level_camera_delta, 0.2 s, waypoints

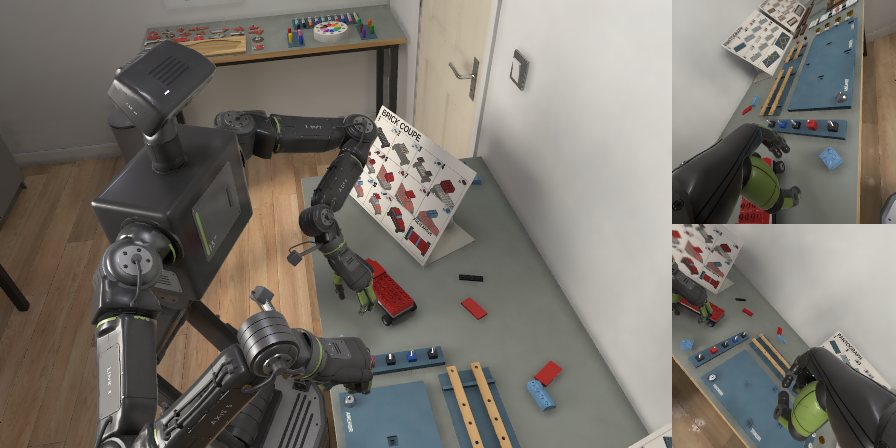R -25 736 428, 0 100 0, 92 0 40, 0, tips 17 37 106, 18 57 108, 6 43 74, -10 40 66, -22 39 60. L -9 955 765, 0 100 -1, -78 1 63, 49, tips 15 -15 124, 24 -78 125, 6 -79 125, -9 -40 66, -21 -39 59. Base. Camera 1061, -3 68 74, 100 5 0

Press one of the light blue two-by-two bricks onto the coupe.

R500500499500500500501t500499501i500500500m500500500r500500500l501500500 L480512462501489501489t500495500i500503500m500502500r499500500l501500500 B500500500
